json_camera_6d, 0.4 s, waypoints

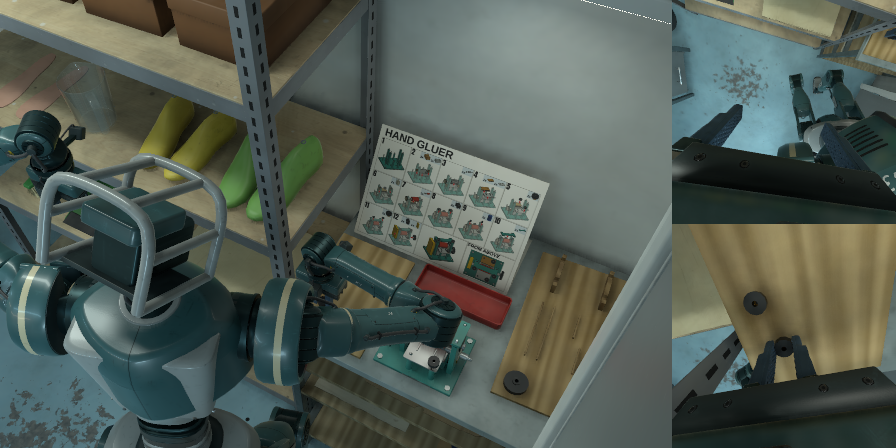R -31 184 1625, 3 61 79, 87 37 -32, 23. L -490 -21 1290, 2 62 78, 88 36 -31, 110. Base. Camera 1421, -2 -62 -79
{"right": {"position": [-0.031, 0.184, 1.625], "rotation": [0.485, -0.697, 0.527, 0.874, 0.368, -0.317], "gripper": 0.023}, "left": {"position": [-0.490, -0.021, 1.290], "rotation": [0.470, -0.698, 0.540, 0.882, 0.357, -0.307], "gripper": 0.110}, "base": [0.000, 0.000, 0.000]}

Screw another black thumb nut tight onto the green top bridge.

{"right": {"position": [-0.018, 0.151, 1.572], "rotation": [0.477, -0.697, 0.535, 0.878, 0.363, -0.311], "gripper": 0.000}, "left": {"position": [-0.490, -0.020, 1.290], "rotation": [0.470, -0.698, 0.540, 0.882, 0.357, -0.307], "gripper": 0.110}, "base": [0.000, 0.000, 0.000]}
